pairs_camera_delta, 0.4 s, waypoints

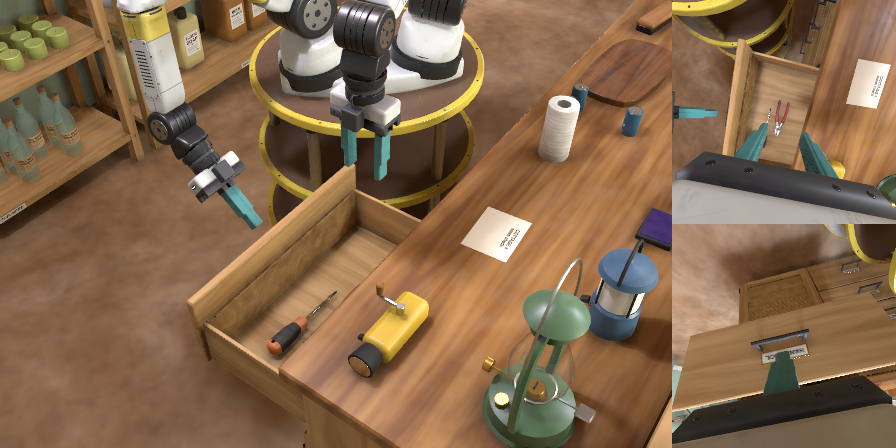R -169 -5 1470, 63 77 10, 61 -57 55, 0. L 51 -104 1245, 3 72 69, 79 40 -46, 54. Camera 1144, -3 -72 -69

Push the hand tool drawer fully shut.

R: position x=+0 y=+0 z=+0 | L: position x=+57 y=-34 z=+27 rotation rx=+0.6 ry=+0.5 rz=+0.6
